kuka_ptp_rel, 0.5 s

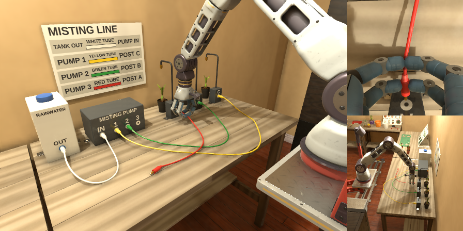R joints -5 42 102 -1 34 -85, 865 47 34, 3 0 -100, 0 100 0, 0, tips 19 -7 131, 18 6 131, -18 11 130, -18 -12 130. Torso joints 380. Base. Camera 205 622 443, 72 -56 -42, -62 -78 -2

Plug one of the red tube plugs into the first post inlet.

PTP_REL {A1 0.01, A2 0.61, A3 -1.22, A4 0.01, A5 0.61, A6 -0.02}
